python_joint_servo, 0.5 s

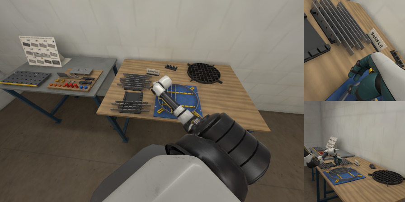R joints 7 30 95 16 -67 24, 485 -434 72, 2 0 -100, 94 -34 2, 12, tips 15 33 124, 24 60 126, 6 60 125, -10 40 66, -21 39 59. Torso joints 453. Base. Head -38 52. Camera 50 -52 698, 48 -38 -79, -62 -79 0
arm.servo_j([0.128, 0.528, 1.661, 0.280, -1.161, 0.418])
arm.gripper.move(0.012)
arm.move_thumb(0.015, 0.033, 0.124)
arm.move_index(0.024, 0.060, 0.126)
arm.move_middle(0.006, 0.060, 0.125)
arm.move_ring(-0.010, 0.040, 0.066)
arm.move_little(-0.021, 0.039, 0.059)
torso.move(0.453)
base.move(0.000, 0.000, 0.000)
head.move(-0.664, 0.908)

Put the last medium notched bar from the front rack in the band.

arm.servo_j([0.307, 0.272, 1.500, -0.152, -1.303, 0.709])
arm.move_ring(-0.010, 0.040, 0.065)
